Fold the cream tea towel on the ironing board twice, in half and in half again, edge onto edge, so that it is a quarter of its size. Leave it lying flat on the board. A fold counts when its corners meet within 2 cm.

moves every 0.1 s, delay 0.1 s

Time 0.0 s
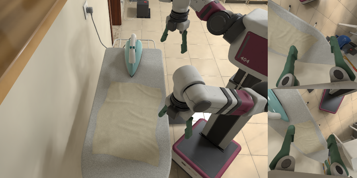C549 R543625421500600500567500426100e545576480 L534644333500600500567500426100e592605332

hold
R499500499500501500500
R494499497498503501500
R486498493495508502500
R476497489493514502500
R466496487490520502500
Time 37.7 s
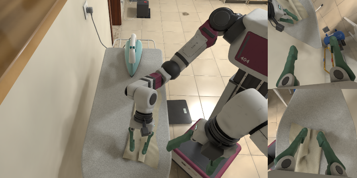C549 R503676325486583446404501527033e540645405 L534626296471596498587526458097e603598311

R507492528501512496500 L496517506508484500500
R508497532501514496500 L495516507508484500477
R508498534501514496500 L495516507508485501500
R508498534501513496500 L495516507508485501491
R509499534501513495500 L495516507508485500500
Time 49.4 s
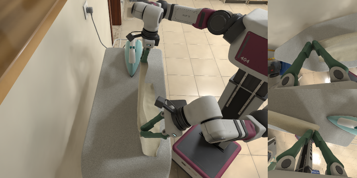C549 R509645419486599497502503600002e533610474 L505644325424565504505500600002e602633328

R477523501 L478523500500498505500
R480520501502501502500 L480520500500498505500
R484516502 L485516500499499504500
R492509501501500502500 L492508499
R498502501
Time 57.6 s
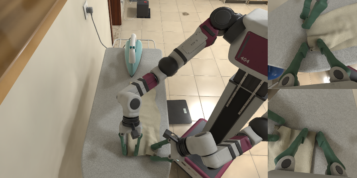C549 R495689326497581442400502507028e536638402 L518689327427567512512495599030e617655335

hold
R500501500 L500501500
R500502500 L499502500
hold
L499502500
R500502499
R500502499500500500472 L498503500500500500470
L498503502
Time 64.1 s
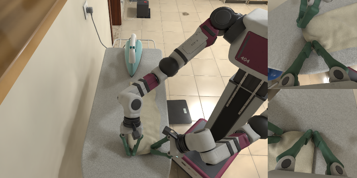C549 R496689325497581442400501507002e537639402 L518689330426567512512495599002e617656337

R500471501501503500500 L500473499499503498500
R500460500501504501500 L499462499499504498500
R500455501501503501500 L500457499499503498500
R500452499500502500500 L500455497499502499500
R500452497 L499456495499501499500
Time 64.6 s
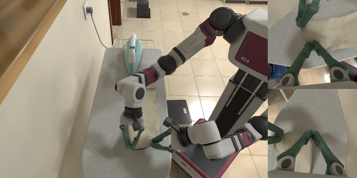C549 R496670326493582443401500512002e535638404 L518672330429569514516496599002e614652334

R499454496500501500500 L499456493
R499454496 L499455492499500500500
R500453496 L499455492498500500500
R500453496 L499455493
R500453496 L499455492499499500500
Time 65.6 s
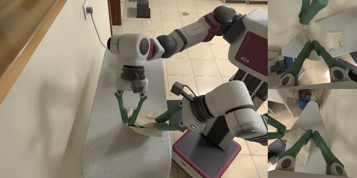C549 R495618321490579439401499514002e528608397 L516621321430570511515500599002e602622318

R500453490493501502500 L499454489499499501500
R499454490492501503500 L499454489499499502500
R499454491492501503500 L500455489
R500455491493501503500 L500456490
R500462492494501503500 L500463491499499501500
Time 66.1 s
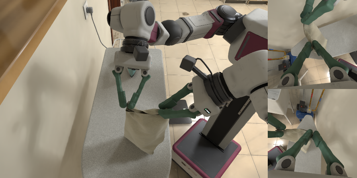C549 R495593315486569429401496516002e530592394 L516596315428569510515501599002e601599314

R500472495495501502500 L500472493499499502500
R500485497497500501500 L499485496
L499496499
hold
R499501500
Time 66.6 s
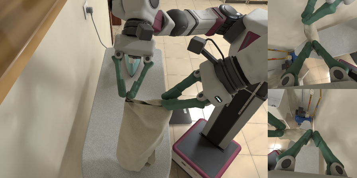C549 R495582313484565425402494517002e533582393 L516586312427568508514502599002e602585315

hold
hold
hold
R501499501
hold
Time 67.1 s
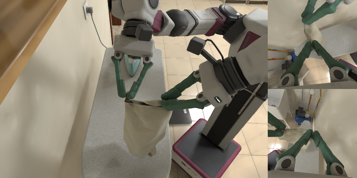C549 R495582313484565425402494517002e532582393 L516586312427568508514502599002e602586315

R500500500
hold
hold
hold
hold
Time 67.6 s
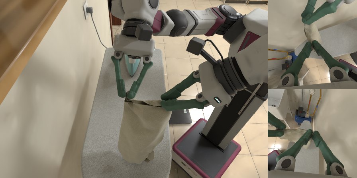C549 R495582313484565425402495517002e532582393 L516586312427568509514502599002e602586315

hold
hold
hold
hold
hold
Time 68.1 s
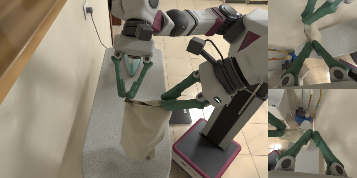C549 R495582313484565425402495517002e532582393 L516586312427568509514502599002e602586315

hold
hold
hold
hold
hold
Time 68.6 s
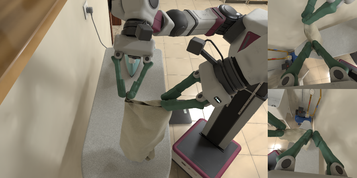C549 R495582313484565425402495517002e532582393 L516586312427568508514502599002e602586315

hold
hold
hold
hold
hold
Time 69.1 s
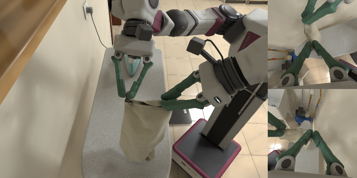C549 R495582313484565425402495517002e532582393 L516586312427568508514502599002e602586315

hold
hold
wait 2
R502500488496505499500 L502500492500501500500
R504500475493510498500 L505500483501502501500
R505500469492511498500 L507501478502502502500
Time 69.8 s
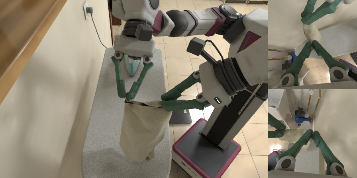C549 R495582312482563424402496520002e533583392 L516586311427568509514502599002e603585314

R506500467491511499500 L507502477501502504500
R506502469492511498500 L506502479500504508500
R505505474494509497500 L505505483500506511500
R503513486497503498500 L503513492500503505500
R502520499501496499500 L501520502500499497500
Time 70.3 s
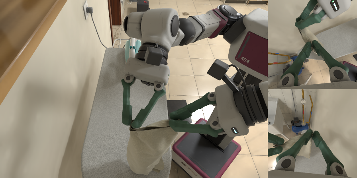C549 R497584295469553421408504539002e538585384 L519588299421559515521502598002e607591307

R499520515505493499500 L499520515499498493500
R497516527508493499500 L497517524499499492500
R498514531509493499500 L498514527500500492500
R500513531510494499500 L500512527500500493500
R501512530510494499500 L501511525500500493500
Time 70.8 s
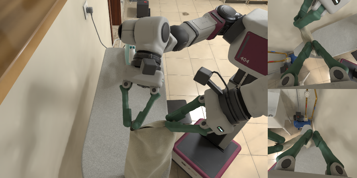C549 R497594303478561424405502530002e534593388 L519598307427567514519501598002e605598309

R500511530510494499500 L500512525501501493500
R500510530507496499500 L500510526502501495500
R500509531503498499500 L500508527502502496500
R501507532 L500507528503503496500
R501505532500499500500 L500506528504503497500
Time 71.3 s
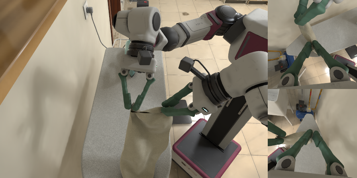C549 R497600319484571431403500522002e528600397 L519603321435574516521497598002e600601315

R501505531499499500500 L501505527504503498500
R501505530 L502505526504503498500
R501505527 L502505523504503497500
R501505523499500499500 L501504519503503498500
R501502513 L500502511
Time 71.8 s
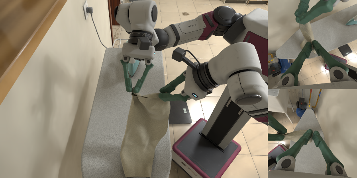C549 R498603336485570430402500522002e523609410 L519607336440576525525489596002e597604321

R501500504 L500501504
hold
hold
hold
hold
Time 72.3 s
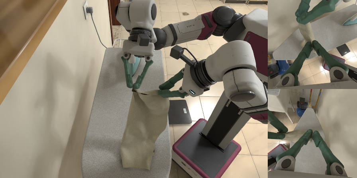C549 R498603339485569429402501522002e522611413 L519607339441576526527488596002e597605322

R499500501
R499500500
hold
hold
hold
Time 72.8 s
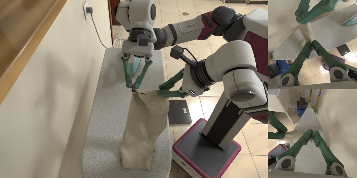C549 R498604339485569429402501521002e522611413 L519607339441576526527488596002e597605322

hold
hold
R500500508501499500500 L501500509502500499500
R500500517502499500500 L501500517503500499500
R501499521 L501499521503500499500
R501499521502500499500 L501499523503500499500
